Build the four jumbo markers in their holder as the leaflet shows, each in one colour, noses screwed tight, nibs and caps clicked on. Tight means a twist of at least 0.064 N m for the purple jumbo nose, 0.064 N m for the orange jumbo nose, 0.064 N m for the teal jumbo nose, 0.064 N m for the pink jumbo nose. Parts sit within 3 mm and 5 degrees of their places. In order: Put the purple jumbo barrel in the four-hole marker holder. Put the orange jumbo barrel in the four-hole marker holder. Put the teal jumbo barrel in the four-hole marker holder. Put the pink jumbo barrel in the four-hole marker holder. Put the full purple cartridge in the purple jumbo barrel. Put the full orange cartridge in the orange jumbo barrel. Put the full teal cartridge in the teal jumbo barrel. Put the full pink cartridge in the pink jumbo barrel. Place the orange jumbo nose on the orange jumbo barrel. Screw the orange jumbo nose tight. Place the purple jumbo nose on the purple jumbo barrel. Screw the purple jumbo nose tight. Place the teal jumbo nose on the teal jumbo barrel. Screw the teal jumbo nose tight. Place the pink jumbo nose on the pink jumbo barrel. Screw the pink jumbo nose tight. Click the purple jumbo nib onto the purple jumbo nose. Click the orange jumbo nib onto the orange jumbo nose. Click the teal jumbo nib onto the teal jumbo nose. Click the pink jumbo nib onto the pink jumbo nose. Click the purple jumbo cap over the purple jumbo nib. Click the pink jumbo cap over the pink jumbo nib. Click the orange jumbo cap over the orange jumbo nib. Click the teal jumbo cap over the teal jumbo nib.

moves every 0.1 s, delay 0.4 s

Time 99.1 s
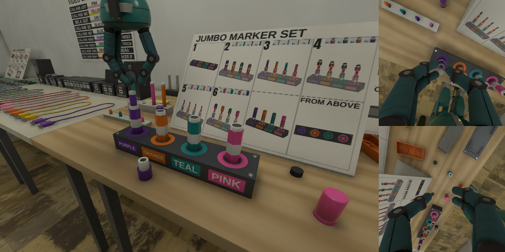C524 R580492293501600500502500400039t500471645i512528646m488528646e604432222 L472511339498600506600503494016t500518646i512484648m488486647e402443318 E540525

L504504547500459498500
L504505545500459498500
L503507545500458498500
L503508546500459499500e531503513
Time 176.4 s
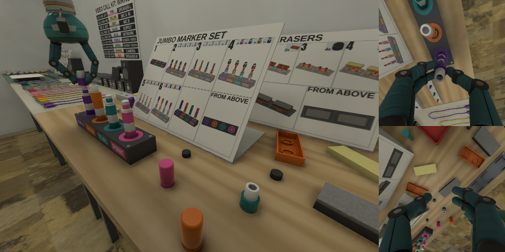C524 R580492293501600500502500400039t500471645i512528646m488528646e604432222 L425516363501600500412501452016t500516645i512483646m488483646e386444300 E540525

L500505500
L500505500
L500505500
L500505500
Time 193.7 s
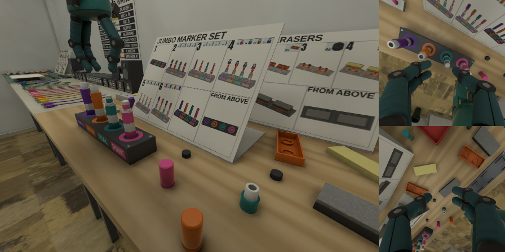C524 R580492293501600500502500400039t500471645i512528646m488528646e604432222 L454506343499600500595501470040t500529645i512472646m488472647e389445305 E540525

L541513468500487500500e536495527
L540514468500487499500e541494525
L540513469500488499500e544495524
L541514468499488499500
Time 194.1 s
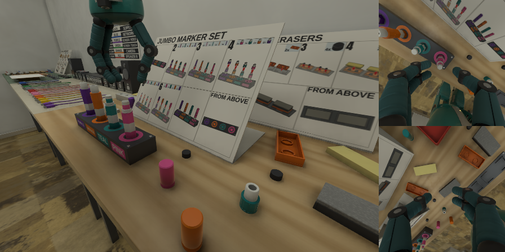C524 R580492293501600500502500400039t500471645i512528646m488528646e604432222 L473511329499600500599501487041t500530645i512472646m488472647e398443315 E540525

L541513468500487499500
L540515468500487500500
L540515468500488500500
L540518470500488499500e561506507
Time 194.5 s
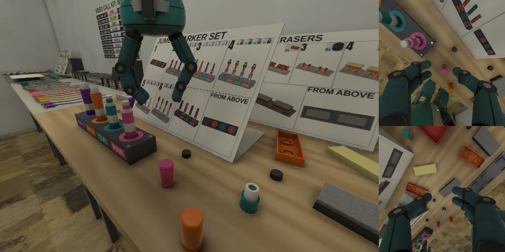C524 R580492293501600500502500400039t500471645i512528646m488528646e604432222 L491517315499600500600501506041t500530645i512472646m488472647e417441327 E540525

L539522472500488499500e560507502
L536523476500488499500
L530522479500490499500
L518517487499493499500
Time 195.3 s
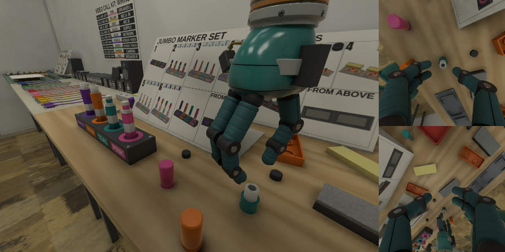C524 R580492293501600500502500400039t500471645i512528646m488528646e603432222 L523533291499600500592500539041t500530645i512472646m488472647e467448335 E540525

hold
hold
hold
hold
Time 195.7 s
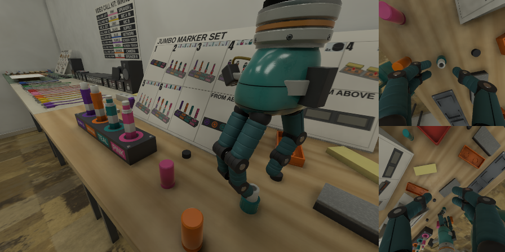C524 R580492293501600500502500400039t500471645i512528646m488528646e604432222 L524537291500600500591500541041t500530645i512472646m488472647e470451335 E540525

L500509501
L500518502500500501500
L500521502
L501519501
L500515501
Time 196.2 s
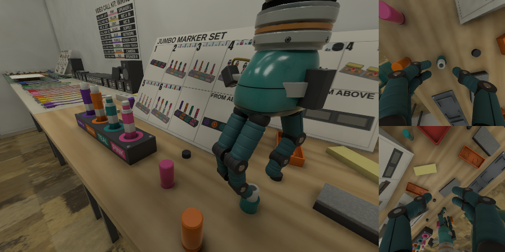C524 R580492293501600500502500400039t500471645i512528646m488528646e604432222 L524537291501600500591499541041t500530645i512472646m488472647e470451335 E540525

L499510501
Le501499500
hold
L500500500
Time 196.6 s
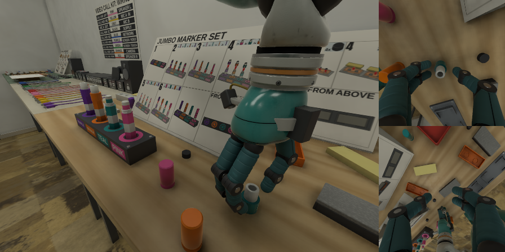C524 R580492293501600500502500400039t500471645i512528646m488528646e604432222 L524546291499600500591501541041t500530645i512472646m488472647e472456335 E540525

hold
hold
Lt500492500i500508500m500509500
Lt500489500i500512500m500512500
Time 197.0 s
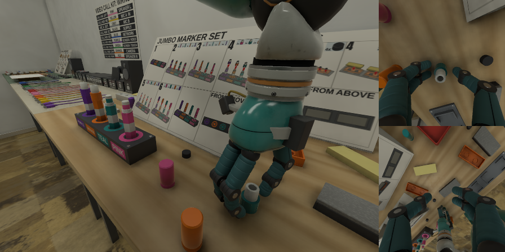C524 R580492293501600500502500400039t500471645i512528646m488528646e604432222 L524547292500600500591500541041t500530645i512472646m488472647e472457335 E540525

Lt500489500i500512500m500513500
Lt500489500i500511500m500508500
Lt500499500i500505500m500501499
Lt500499500i500502500m500503499
Lt500495498i500503499m500507498
Lt500489496i500506497m500511497
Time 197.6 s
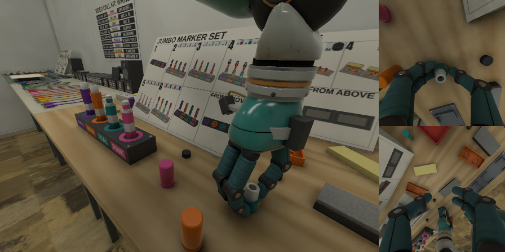C524 R580492293501600500502500400039t500471645i512528646m488528646e604432222 L524547292500600500591500541021t500520645i512481647m488482647e472457335 E540525

Lt500485494i500509496m500512496
Lm500512496
L500497500
L501491500
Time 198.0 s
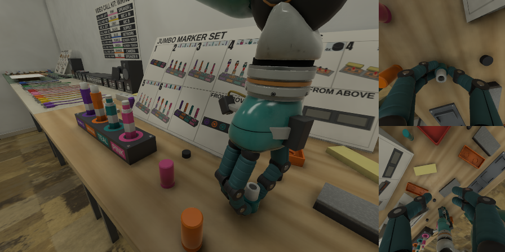C524 R580492293501600500502500400039t500471645i512528646m488528646e604432222 L524547292500600500591500541018t500519646i512485647m488483647e472457335 E540525

L499480502500493500500
L495467504500480500500
L487460508500470500500
L479460514500465500500e462473501
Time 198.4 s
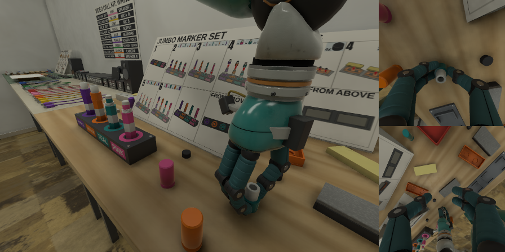C524 R580492293501600500502500400039t500471645i512528646m488528646e604432222 L524547292499600500591500541016t500518645i512487646m488483647e472457335 E540525

L472466519500464500500e455476499
L466472522500464500500e448482497
L464478523500464500500e445488496
L464481524500464501500e445491492
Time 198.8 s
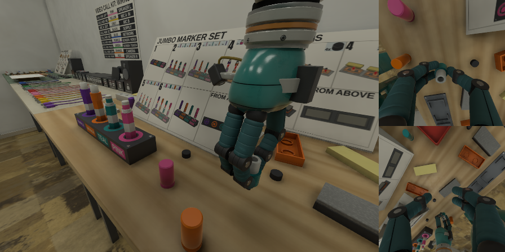C524 R580492293500600500502500400039t500471645i512528646m488528646e604432222 L521534294500600500577500564016t500518645i512487646m488483647e465449336 E540525

L464485525499465501500
L464487526500465500500
L463491526500464501500
L464492526500464501500
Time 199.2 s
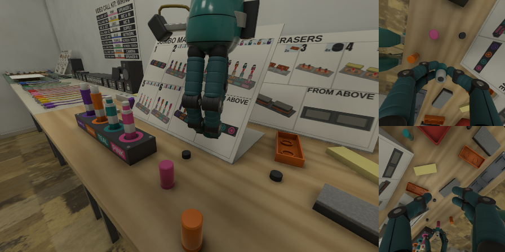C524 R580492293500600500502500400039t500471645i512528646m488528646e604432222 L507521303501600500532499595016t500518645i512487646m488483647e443441334 E540525

L463492526500464501500
L462491526500464500500
L460492526500465500500
L460494527500465500500
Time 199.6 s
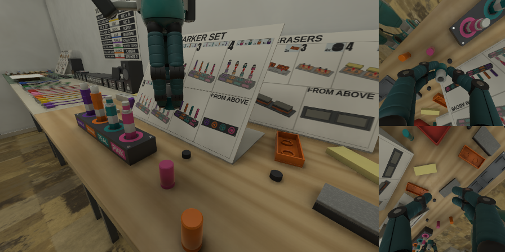C524 R580492293500600500502500400039t500471645i512528646m488528646e604432222 L491516314501600500478500598016t500518645i512487646m488483647e419441328 E540525

L460496528500464501500
L460498529500464501500e476508477
L466502526500469500500
L475506519500476500500
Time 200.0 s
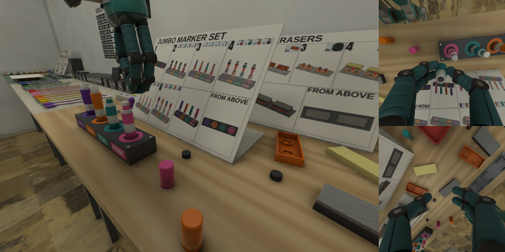C524 R580492293500600500502500400039t500471645i512528646m488528646e604432222 L474512325501600500430501572015t500518645i512487646m488483647e400443316 E540525

L484509511500483501500
L493509504500491501500
L499507501501497500500
L501506500501499500500
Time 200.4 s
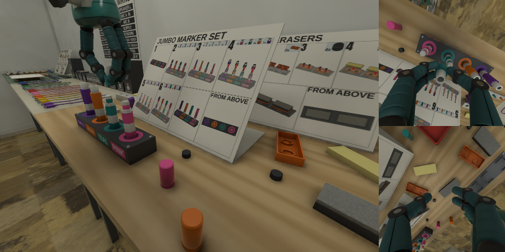C524 R580492293500600500502500400039t500471645i512528646m488528646e604432222 L457511337501600499404501527015t500518645i512487646m488483647e389446306 E540525

hold
L500502500
hold
Li500507498m500513495
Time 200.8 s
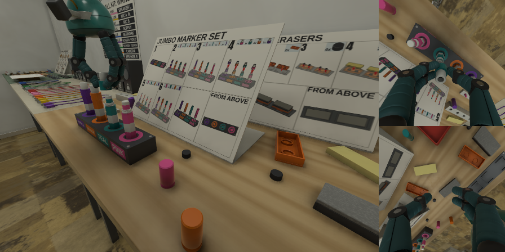C524 R580492293501600500502500400039t500471645i512528646m488528646e604432222 L453515340501600500401501510015t500518645i512487646m488483647e388446304 E540525

hold
hold
L501500498
L502501496501500499500
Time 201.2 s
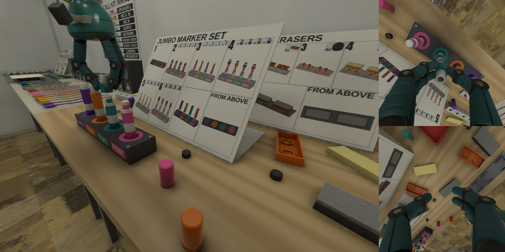C524 R580492293501600500502500400039t500471645i512528646m488528646e604432222 L453516340501600500400501510015t500518645i512487646m488483647e388446305 E540525

L502502495502500499500
L501503496502500499500
L501504497
L501505499
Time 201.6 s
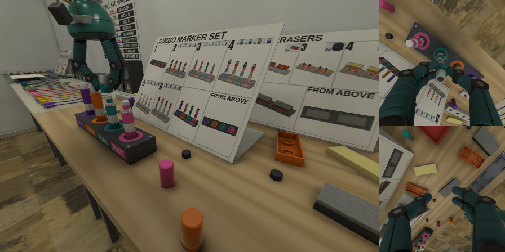C524 R580492293501600500502500400039t500471645i512528646m488528646e604432222 L453516340501600500400501510015t500518645i512487646m488483647e388446305 E540525

L501505500
L500505500
L500505500
L500505500
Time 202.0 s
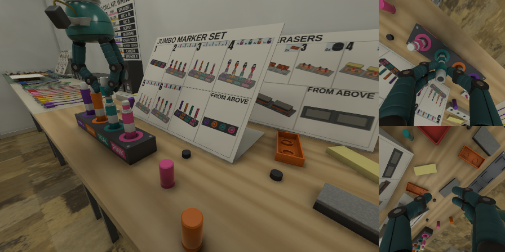C524 R580492293501600500502500400039t500471645i512528646m488528646e604432222 L454517338502600502400502510015t500518645i512487646m488483647e387446303 E540525

L500505500
L500504500
L500504500
L500505500
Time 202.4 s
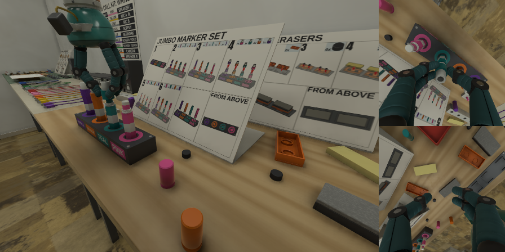C524 R580492293501600500502500400039t500471645i512528646m488528646e604432222 L454519338502600502400502510015t500518645i512487646m488483647e387446304 E540525

L500504500
hold
L500500500
hold
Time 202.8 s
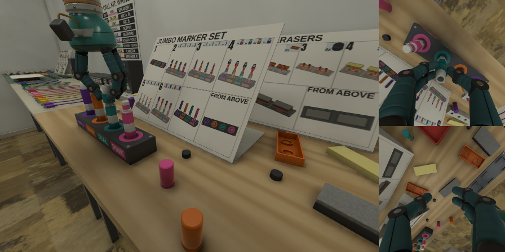C524 R580492293501600500502500400039t500471645i512528646m488528646e604432222 L454521338502600502400502510015t500518645i512487646m488483647e388446304 E540525

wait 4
L500501500501512500500t500486495i500508497m500514495
L500501500501526500500t500485494
L499501500500540500500m500515495
L499501501500551500500
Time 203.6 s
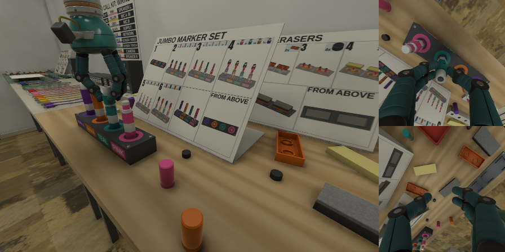C524 R580492293501600500502500400039t500471645i512528646m488528646e604432222 L454522338502600502401502510015t500518645i512487646m488483647e388446304 E540525

L500501501500557500500
L500501501500559500500e501503502
L500501501500558500500
L501501501500558500500
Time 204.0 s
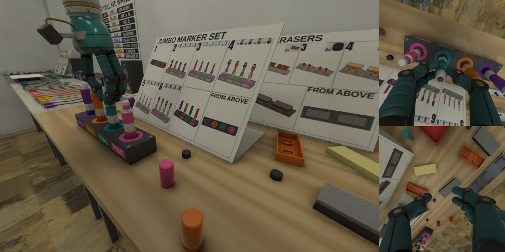C524 R580492293501600500502500400039t500471645i512528646m488528646e604432222 L454522338503600502415502553015t500517645i512487646m488483647e388445304 E540525

L502501501500558501500
L502501501500558501500
L502501501500558500500
L502501500500559500500
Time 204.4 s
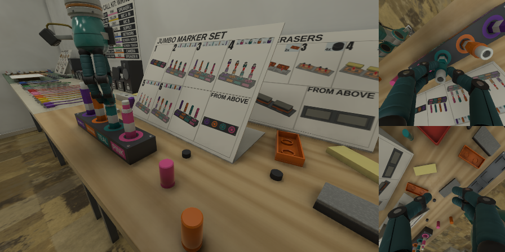C524 R580492293501600500502500400039t500471645i512528646m488528646e604432222 L454522339504600499487501599015t500517645i512487646m488483647e388446304 E540525

L502501500500559500500e502503504
L502502500500558500500
L502501500501558500500
L502501499501558500500
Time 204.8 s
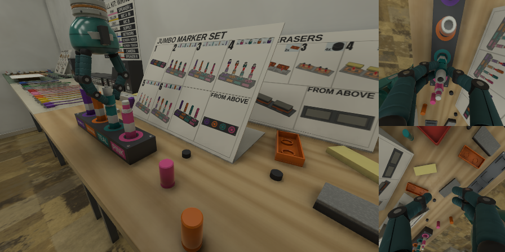C524 R580492293501600500502500400039t500471645i512528646m488528646e604432222 L454522339501600497568502574015t500517645i512487646m488484647e390445307 E540525

L502501498500558500500
L501501498500558500500
L501502498500559500500
L501502498500559500500
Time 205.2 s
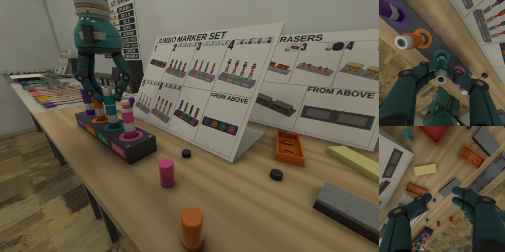C524 R580492293501600500502500400039t500471645i512528646m488528646e604432222 L455522340498600498600502494015t500517645i512487646m488484647e391445308 E540525

L501501498500558500500e498503499
L500501498500558500500
L499501498500558500500
L498501498500558500500
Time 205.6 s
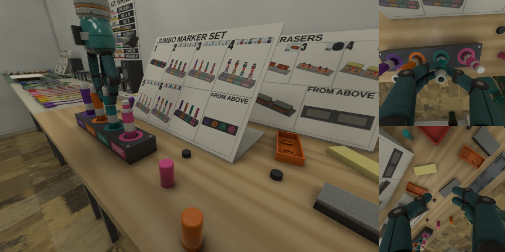C524 R580492293501600500502500400039t500471645i512528646m488528646e604432222 L455522339497600501559502419015t500517645i512487646m488484647e391445309 E540525

L499501499500558500500
L499501499500554500500e498503497
L499501499500534501500
L500501500500512500500
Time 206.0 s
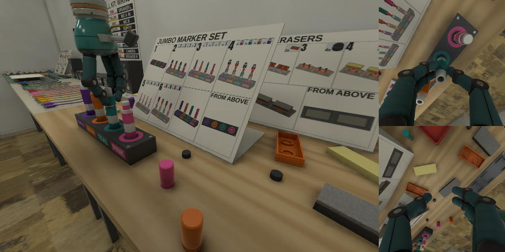C524 R580492293501600500502500400039t500471645i512528646m488528646e604432222 L455523338498600503475503403015t500517645i512487646m488483647e390446307 E540525

hold
hold
L500501500499496500500t500489496i500506498m500511496
L500500501499490500500t500496499i500502499m500504499
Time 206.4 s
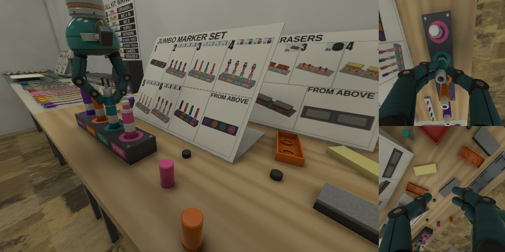C524 R580492293501600500502500400039t500471645i512528646m488528646e604432222 L455523338500600504423503436015t500517645i512487646m488483647e389446306 E540525

L500500501499472500500t500501500i500499500m500499500
L499500501499453500500t500502500i500498500m500498500
L499500501498445500500t500503500i500497500m500497500
L499500501498445500500t500504500i500495500m500497500
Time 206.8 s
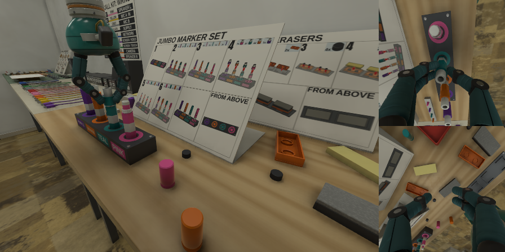C524 R580492293501600500502500400039t500471645i512528646m488528646e604432222 L455523338500600503425503434015t500518645i512487646m488483647e389446306 E540525

L500500501499444499500t500505500i500492500m500495499e500503501
L500500500500444499500i500493500m500496499
L500500500500444500500m500498499
L500500500500444500500
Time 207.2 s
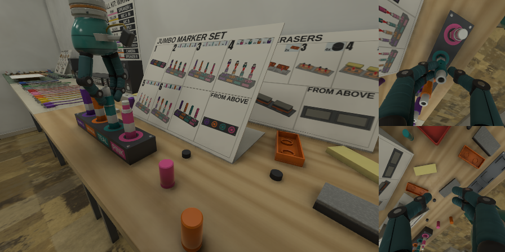C524 R580492293501600500502500400039t500471645i512528646m488528646e604432222 L455523338499600501484500401021t500521645i512484646m488480648e390445307 E540525

L501500501500444500500
L501500501500444500500
L500500501500444500500
L499500501501445500500e500503500
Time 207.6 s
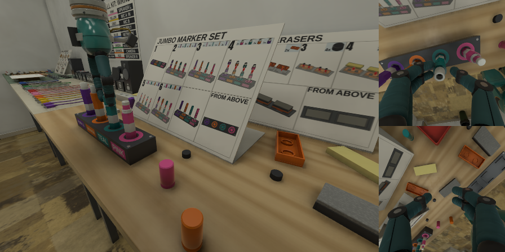C524 R580492293501600500502500400039t500471645i512528646m488528646e604432222 L455523339499600499563500423031t500525645i512477646m488476647e390446307 E540525

L499500501500444501500
L501500501500444500500
L500501500500444500500
L499500501500444500500
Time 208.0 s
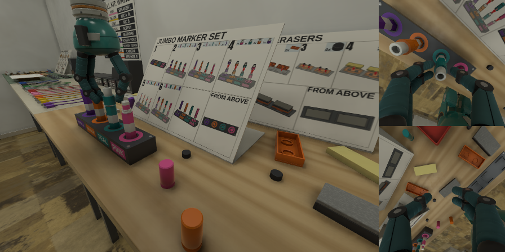C524 R580492293501600500502500400039t500471645i512528646m488528646e604432222 L455523339500600499600500496031t500525645i512477646m488476646e390445307 E540525

L499500501500444501500
L499500501500444501500e499502500
L499500500500444500500
L499500500501444500500
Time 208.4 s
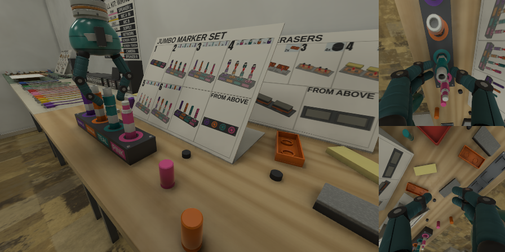C524 R580492293501600500502500400039t500471645i512528646m488528646e604432222 L455523339500600499569500572031t500525645i512477646m488476646e390445307 E540525

L499500499500444501500
L500499500500444500500
L500500500500445500500
L499501500500445500500e499503500
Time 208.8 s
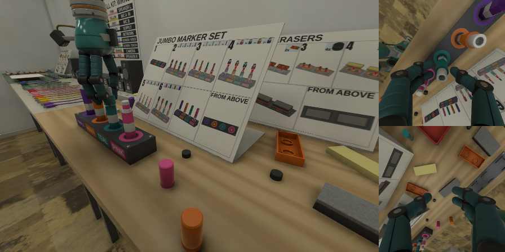C524 R580492293501600500502500400039t500471645i512528646m488528646e604432222 L454522339500600500491500600031t500525645i512477646m488476646e390445307 E540525

L500501499500444500500
L500500499500448500500
L500501498500468501500
L500500500500488500500
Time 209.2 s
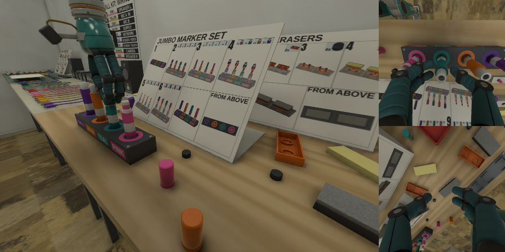C524 R580492293501600500502500400039t500471645i512528646m488528646e604432222 L454523339500600500420500559031t500525645i512477646m488476646e390445306 E540525

hold
L500500500
L500500500500501500500t500496500i500503500m500504500
L500500500500505500500t500488500i500511500m500512500
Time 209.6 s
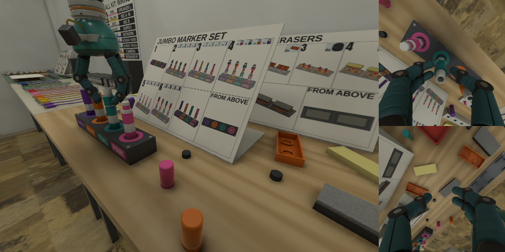C524 R580492293501600500502500400039t500471645i512528646m488528646e604432222 L454523339499600500400499503031t500525645i512477646m488476646e390445306 E540525

L500499500500511500500t500496499i500502500m500502500
L501499501500528500500t500498500i500502500m500502500
L501500501500546500500i500505500
L501501501500554500500i500504500m500501500
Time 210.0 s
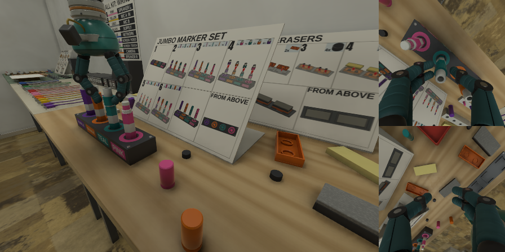C524 R580492293501600500502500400039t500471645i512528646m488528646e604432222 L454523339500600500400500503027t500523645i512478646m488478646e389445306 E540525

L501501501500556500500i500505500e501503502
L501501501500556500500t500495498i500502499m500503499
L502500501500555500500t500489496i500505497m500508497
L502500500500555500500t500484494i500509496m500512496
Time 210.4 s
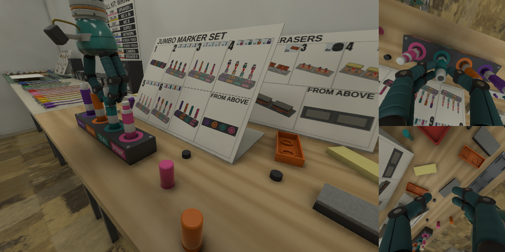C524 R580492293501600500502500400039t500471645i512528646m488528646e604432222 L454523339500600500414500552020t500519646i512484647m488481647e390445307 E540525

L502500499500556500500i500510496
L502500499500556500500
L502500498500556500500
L502500498500556500500e499503500
